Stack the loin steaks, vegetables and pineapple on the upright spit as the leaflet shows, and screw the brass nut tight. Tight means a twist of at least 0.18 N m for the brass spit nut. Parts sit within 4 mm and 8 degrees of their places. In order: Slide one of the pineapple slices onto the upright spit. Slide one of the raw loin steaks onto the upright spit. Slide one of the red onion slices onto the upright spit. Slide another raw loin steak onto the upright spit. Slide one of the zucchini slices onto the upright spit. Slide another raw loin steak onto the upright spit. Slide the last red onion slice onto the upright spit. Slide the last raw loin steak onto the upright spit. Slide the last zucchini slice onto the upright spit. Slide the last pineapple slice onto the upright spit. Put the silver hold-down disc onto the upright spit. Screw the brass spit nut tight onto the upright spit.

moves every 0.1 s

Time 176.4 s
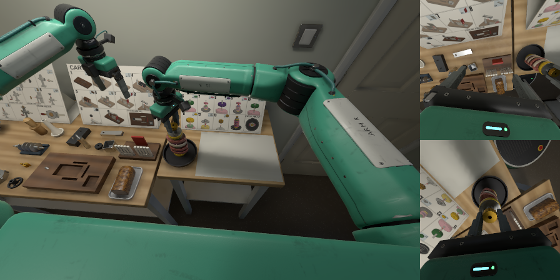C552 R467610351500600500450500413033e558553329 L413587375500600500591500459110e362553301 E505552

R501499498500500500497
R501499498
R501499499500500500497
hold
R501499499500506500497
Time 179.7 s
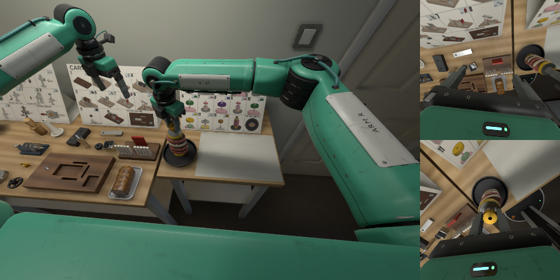C552 R467610351500600500578500437031e558549329 L413587375500600500591500459110e361554301 E505552

R499499499500550500497
R499499499500544500500
R499499499500534501497
R499499499500521501500
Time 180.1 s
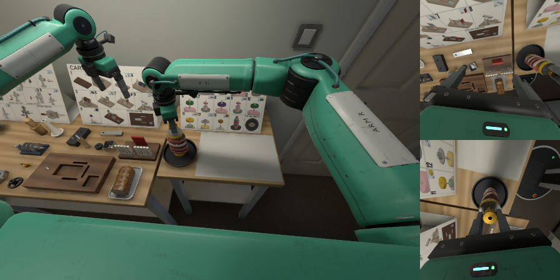C552 R467611351500600500525500403031e558548329 L413587375500600500591500459110e361554301 E505552

R499499499500509500500
hold
hold
hold
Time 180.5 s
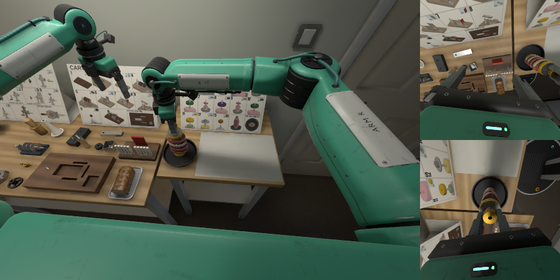C552 R467611351501600500516499401031e557548329 L413587375500600500591500459110e361554301 E505552

R499499499500500501514
R499499499500500501511
hold
hold
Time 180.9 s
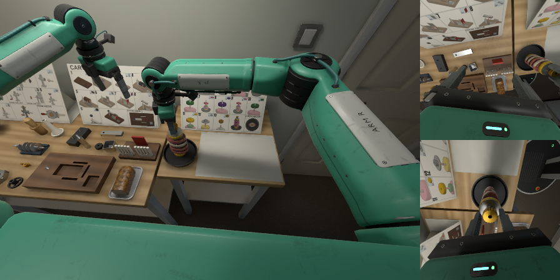C552 R467611351500600499516499401042e558548329 L413588375500600500591500459110e362554301 E505552

R502499499501493500500
R502499499501483500500
R502499499500470500500
R501499499500457500500
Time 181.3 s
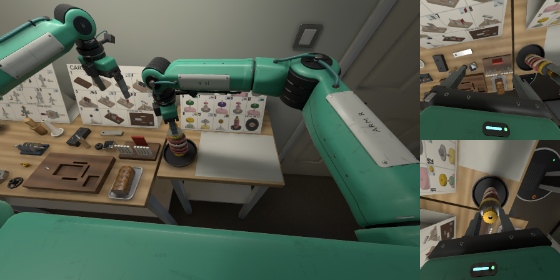C552 R467611351500600500540500408042e558548329 L413587375500600500591500459110e361554301 E505552

R501498499500450500500
R501499499500447500500
R502499499500447500500
R502499498500447500500
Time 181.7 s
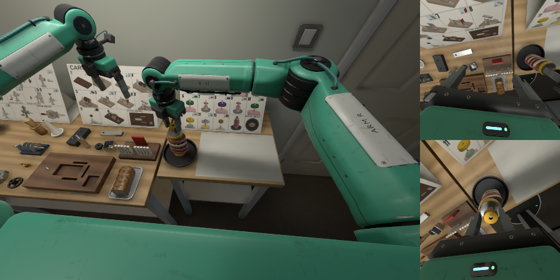C552 R467611351500600500589500454042e558549329 L413587375500600500591500459110e361554301 E505552

R501499498500447501500
R501499499500447501500
R501499499501447500500
R501499498501447500500
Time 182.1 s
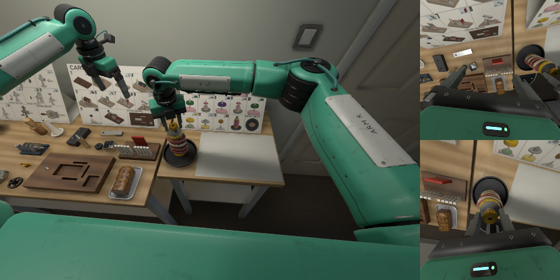C552 R468610351500600500595500531042e558551329 L413587375500600500591500459110e361554301 E505552

R500499498500447500500
R501499499500447500500
R501499499500447500500
R501499499500447500500
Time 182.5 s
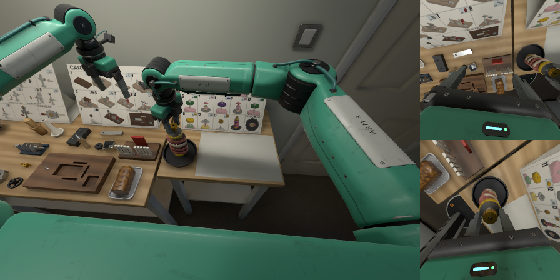C552 R468611351500600500544500590042e558551329 L413587375500600500591500459110e361554301 E505552

R501499499500447501500
R501499499500447501500
R502499499500447500500
R501499499500447500500
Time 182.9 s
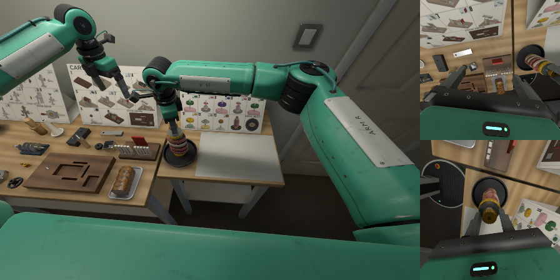C552 R467610351500600500466500594042e558552329 L413587375500600500591500459110e361554301 E505552

R501499499500447500500
R501499499500447500500
R501499499500447500500
R501499498500447500500
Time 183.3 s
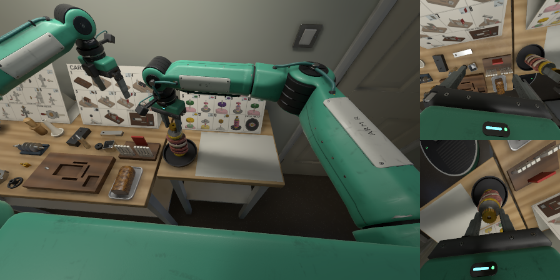C552 R468610352500600500405500532042e558553329 L413587375500600500591500459110e361554301 E505552

R501499498500447501500
R501499499500447501500
R501499499501447500500
R501499499501447500500
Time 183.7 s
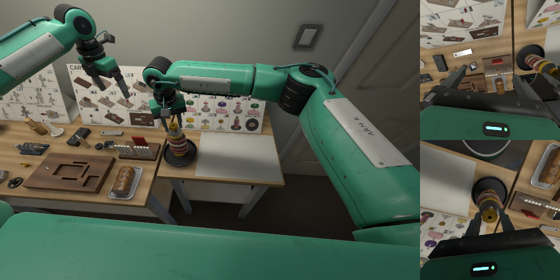C552 R468611352500600500411500454042e558553329 L413587375500600500591500459110e361554301 E505552

R500499498500453500500
R501499498500464500500
R501499498500477500500
R501499499500490500500
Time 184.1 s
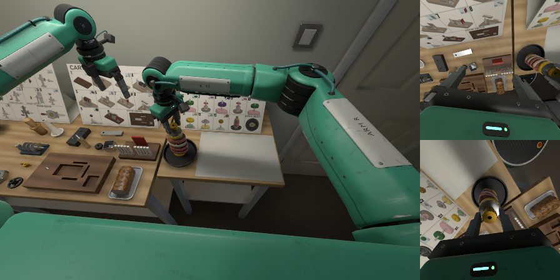C552 R468611351500600500448500414042e558554329 L413587375500600500591500459110e361554301 E505552

hold
hold
R501499499501500500497
hold
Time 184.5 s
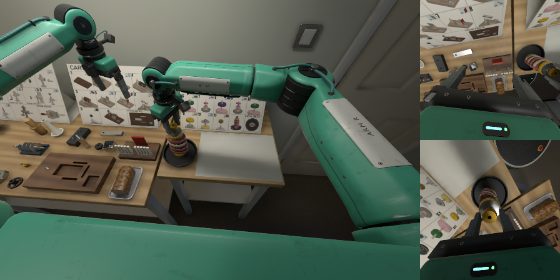C552 R467611351500600500450500413042e558554329 L413587375500600500591500459110e361554301 E505552

hold
R501499499500500500497
hold
R501499498500500500497
